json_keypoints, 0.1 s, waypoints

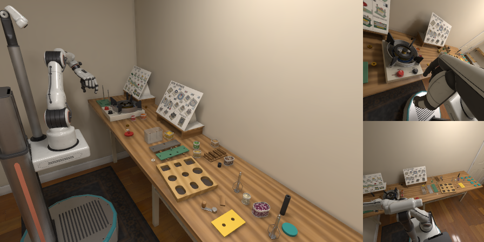R 356 491 239, 0 0 -100, 69 -72 0, 52, tips 21 16 176, 21 117 178, 9 62 105, -14 57 94, -31 56 85. Base. Camera -12 -1285 748, 55 73 -41, 81 -59 5
{"arm": {"points": [356.4, 491.7, 358.6, 331.3, 517.4, 238.6, 381.1, 465.4, 238.6], "thumb": [21.1, 16.2, 176.2], "index": [21.3, 116.9, 177.8], "middle": [8.9, 62.1, 105.3], "ring": [-14.0, 57.2, 93.6], "little": [-30.6, 55.8, 84.8]}, "base": [0.0, 0.0, 0.000]}

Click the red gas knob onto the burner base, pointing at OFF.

{"done": true}
